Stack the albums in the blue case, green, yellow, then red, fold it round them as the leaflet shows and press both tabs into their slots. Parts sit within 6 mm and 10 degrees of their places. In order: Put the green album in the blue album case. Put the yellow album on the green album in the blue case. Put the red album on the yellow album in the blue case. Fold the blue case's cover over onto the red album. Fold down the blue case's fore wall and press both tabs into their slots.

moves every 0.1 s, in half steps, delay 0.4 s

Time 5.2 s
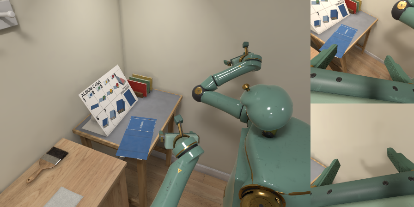C536 R614623535496530595593465514110e558649478 L518643398494549587600505504110e496656296

hold
R502496499 L502496499
R504486498e503488496 L502486499e505480493
R504474498e505478493 L504472498e509462488
R505462497501500502500e509470491 L505460497501500502500e513452486
R504454498e509464491 L504452498e512448489
R502446499e509458491 L500446500e511444492
R500450500e510462493 L500452500e512448493
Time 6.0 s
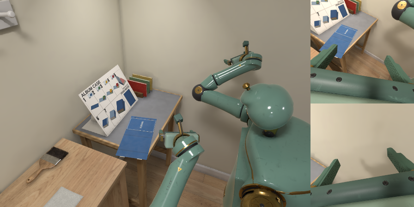C536 R614621535496530595593465514110e558647478 L518641399494549587600505504110e496655295

R502456499e510468493 L502458499e512456493
R502460499e509470491 L502458499e512458493
R500458500e509468491 L502456499e512456493
R500458500e510468493 L502456499e511454494
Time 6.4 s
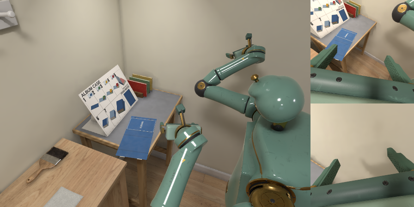C536 R615610534496529596593466514110e560639476 L518631398494549587600505504110e498643293

R500460500e510470493 L500460500e511458494
R500460500e510470493 L500460500e511458494
R500454500e510464493 L500456500e509454495
R500454500e509464495 L500456500e509454495
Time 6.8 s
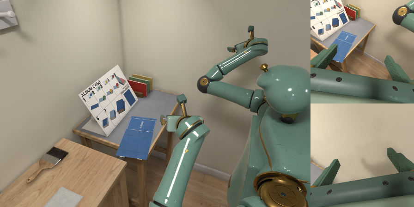C536 R615602534496529596593466514110e562632474 L518622398494549587600505504110e501634292

R500462500e509470495 L500462500e509460495
R500462500e508470493 L499462498e507462496
R500462500e508468493 L499462498e508462498
R499458498e509468495 L500460500e508458498
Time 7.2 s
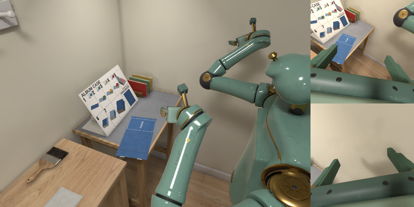C536 R615592534496529596593466514110e564625473 L518613398494549587600505504110e503624291

R499460498e509470495 L500462500e508458498
R500468500499500498500e509476495 L500468500e507462496
R498480501e507486496 L500478500e507472496
Re505496497 L500490500499500498500
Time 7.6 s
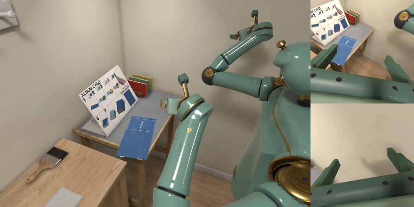C536 R615584534496529595593466514110e566619472 L518605398494549587600505504110e505616290

hold
hold
L500498500
hold
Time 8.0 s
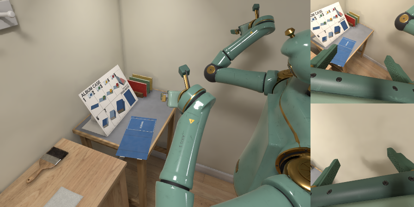C536 R614579534497530595593465514110e567614471 L518599398494549587600505504110e506608289

hold
R504498500
R508502502498504496500
R515504503498510492500e503508501
R522506504496514488500e503512501
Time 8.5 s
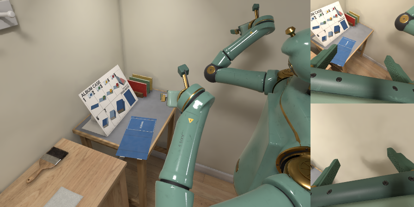C536 R614579534497530595593465514110e568614470 L518599398494549587600505504110e506607289

R530506504496520484500e504514500
R539506504496524480500e504522500
R544502501496528475500e507524501
R550496500497534470500e510528501
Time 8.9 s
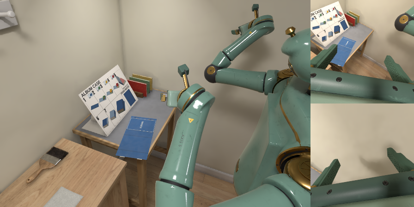C536 R617579535502531595592462510110e568615471 L518599398494549587600505504110e506607289

R553486496499538464500e513534502
R553476492503540460500e514536501
R548460488507540455500e516538500
R539446483511540449500e521542500
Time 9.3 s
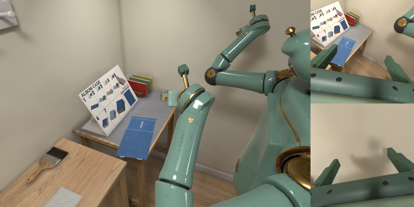C536 R625580536525532591585447496110e569619471 L518599398494549587600505504110e506607289

R525430479514540442500e523544501
R504416478519538435500e525548500
R478404476523534429500e527548499
R447398478526528422500e530550497
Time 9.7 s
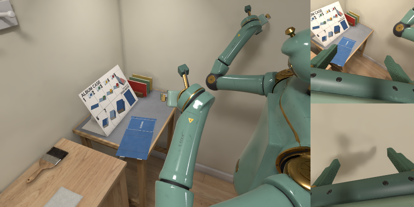C536 R635574534557517580560425473110e572626471 L518599398494549587600505504110e506607289

R413398481527520415500e535550497
R374410486527512411500e539552497
R338430490525504404500e541552496
R308458497522496402500e543550495
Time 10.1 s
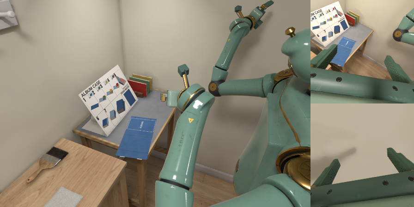C536 R634555529574473562510413451110e576635471 L518599398494549587600505504110e506607289

R283496506517490397500e547548495
R269540511511484394500e549546494
R265588516501480393500e548544492
R271630515494474396500e546538493
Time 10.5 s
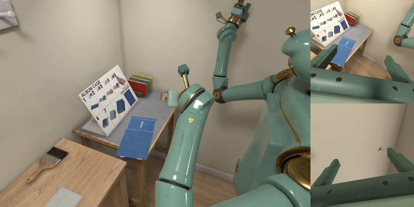C536 R605538527542423548454437438110e583645470 L518599398494549587600505504110e506607289

R284654504484462404500e538528495
R297658474476446418500e523516497
R318658449464440426500e508506498
R341664434456444431500e503502501
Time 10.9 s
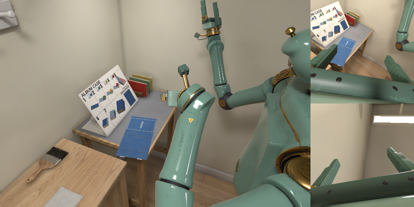C536 R557550530472415544432485428110e593654469 L518599398494549587600505504110e506607289

R372670431452452433500
R404674432452462433500
R432672434456472431500
R458664443459482433500
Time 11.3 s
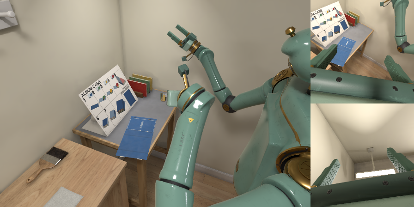C536 R516583523417456534461501408110e598658468 L518599398494549587600505504110e506607289

R481648456468492438500
R497630470477500440500
R510610485484504445500
R519592497491506450500
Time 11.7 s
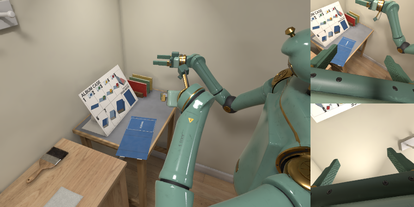C536 R497620509402510517481482403110e598659467 L518599398494549587600505504110e506607289

R523578501494508455500
R524562503496510463500
R525548505497510470500
R523538505500508475500e500492509
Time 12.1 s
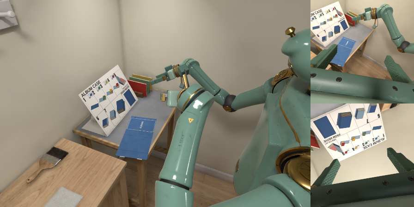C536 R496646504415551513472476407110e598658469 L518599398494549587600505504110e506607289

R516526505499506482500e502492508
R511514503499504489500
R504504500500502496500
R502500499
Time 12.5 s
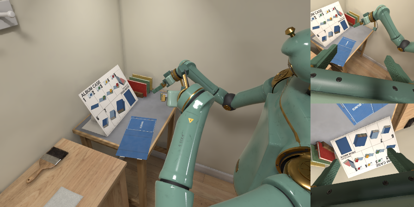C536 R501659505431571517460483410110e597656470 L518599398494549587600505504110e506607289

hold
hold
hold
B502497500
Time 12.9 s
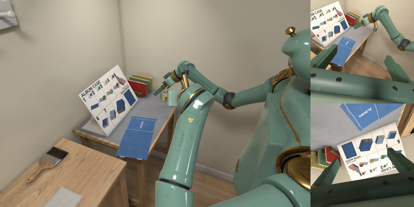C536 R503662505437575519456486411110e597655471 L518599398494549587600505504110e506607289

B505492501
B509488501
B512483502
B515479502
B518475503
B521471503
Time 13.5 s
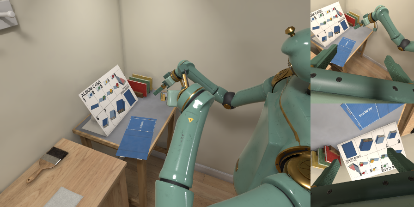C536 R503662506437575519457486411110e597655473 L517599399494549587600505504110e506607291

B523468503
B525465503
B527463504
B528461504
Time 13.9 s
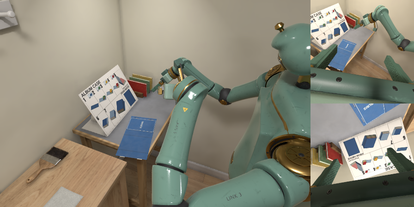C536 R500662516437575519457486411110e594655483 L515599409494549587600505505110e504607300

B528460504
B529460504
B529460504
B528461504
